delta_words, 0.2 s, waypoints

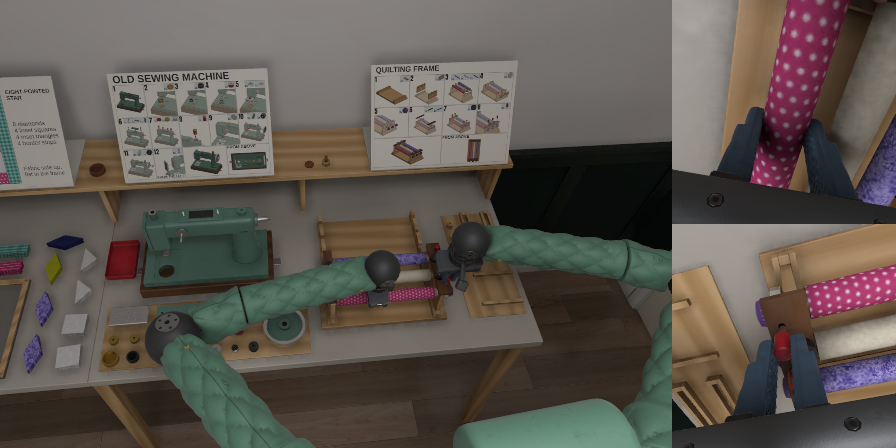R 352 1226 797, -3 99 15, -99 -1 -11, 13. L 148 1294 771, -2 98 21, -11 -21 97, 33. Base. Camera 1391, 3 78 62, 100 -4 0

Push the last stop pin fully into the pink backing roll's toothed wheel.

R down 2 away 1 close 5 L right 0 close 3
